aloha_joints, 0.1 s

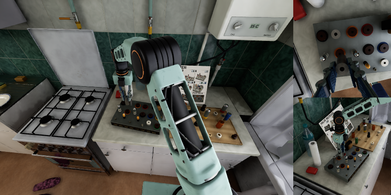R joints -34 43 -2 73 1 65 32, 532 326 189, 0 0 -100, 0 -100 0, 26. Torso joints 432. Base. Camera 2 143 712, 72 7 -69, 10 -100 0
[-0.593, 0.745, -0.030, 1.269, 0.022, 1.133, 0.557, 0.19, 0.432, 0.000, 0.000, 0.000]

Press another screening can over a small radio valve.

[-0.640, 0.843, -0.014, 1.099, 0.011, 1.204, 0.571, 0.14, 0.432, 0.000, 0.000, 0.000]
